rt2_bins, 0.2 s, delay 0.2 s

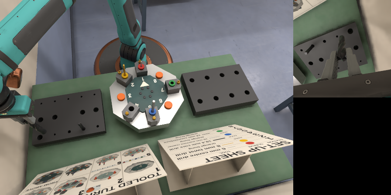R 669 -322 194, 0 0 -100, 3 -100 0, 19. Camera 905 34 777, -47 4 -88, 3 100 3

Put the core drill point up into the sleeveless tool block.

0 116 167 140 127 128 142 255
